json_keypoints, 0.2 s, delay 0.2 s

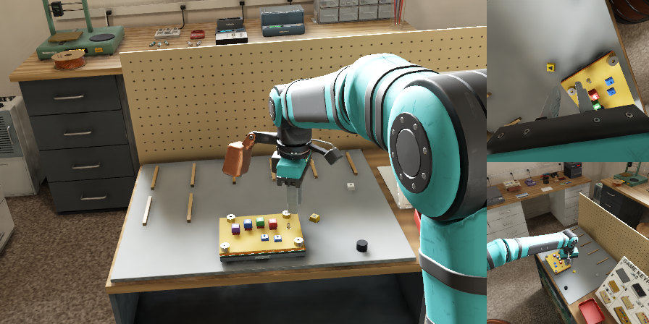R 752 -153 808, 0 1 -100, -73 68 1, 29. Base. Camera -30 287 1412, 81 -34 -49, -42 -91 -6
{"arm": {"points": [751.8, -153.4, 928.1, 769.7, -169.2, 807.9, 733.8, -135.8, 808.2]}, "base": [0.0, 0.0, 0.000]}

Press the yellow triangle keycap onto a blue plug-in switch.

{"arm": {"points": [748.2, -196.6, 912.0, 761.6, -217.0, 792.0, 735.7, -175.3, 792.0]}, "base": [0.1, 0.0, 0.000]}
